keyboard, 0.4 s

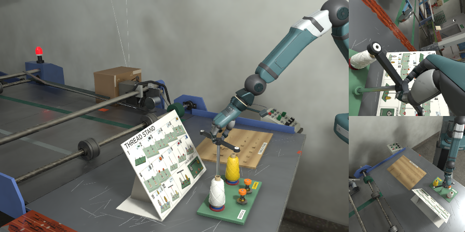R 152 519 1253, -18 94 29, -86 0 -51, 9, tips 15 30 124, 15 64 125, 6 45 65. Base. Camera 757, -1 32 95, 100 2 0

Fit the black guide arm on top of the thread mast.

> d1 f8 x9
